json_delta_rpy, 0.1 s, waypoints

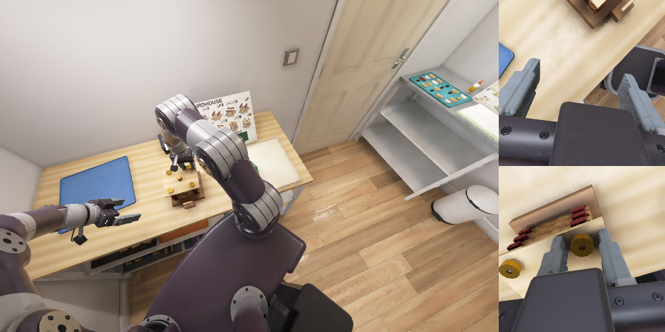R 503 -235 131, 0 0 -100, -72 -69 0, 40. L 491 61 209, 2 -48 -88, -100 -4 0, 94. Base. Head -52 59. Camera -14 -55 891, 32 -41 -85, -79 -61 0

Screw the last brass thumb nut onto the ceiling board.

{"right": {"position": {"x": 0.5, "y": 0.5, "z": -1.0}, "rotation": {"roll": 0.1, "pitch": 0.0, "yaw": 41.8}}, "left": {"position": {"x": 0.1, "y": 0.2, "z": 0.0}, "rotation": {"roll": 0.4, "pitch": 0.2, "yaw": 0.4}}, "head": {"pan": 0.6, "tilt": 0.0}}
